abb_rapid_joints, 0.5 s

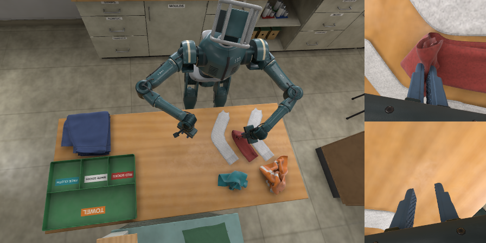R joints 84 54 -86 106 -94 90 -84, 448 -247 161, 0 0 -100, -70 -72 0, 30. L joints 85 33 -103 83 -78 82 -30, 456 156 75, -28 -6 -96, 94 19 -29, 6. Torso joints 413. Base. Camera 833 -404 1323, -37 12 -92, 11 99 8
T_ROB_R: MoveAbsJ [83.9,54.4,-85.6,106.3,-93.9,90.4,-84.1], vmax, fine, tool0;
T_ROB_R: g_MoveTo 30.1;
T_ROB_L: MoveAbsJ [84.5,32.9,-102.6,83.3,-77.8,82.0,-30.1], vmax, fine, tool0;
T_ROB_L: g_MoveTo 5.8;
Set_torso [412.8];
Set_base [0.0,0.0,0.0];

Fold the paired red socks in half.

T_ROB_L: MoveAbsJ [78.8,27.7,-100.7,64.6,-70.2,84.8,-33.0], vmax, fine, tool0;
T_ROB_L: g_MoveTo 0.0;
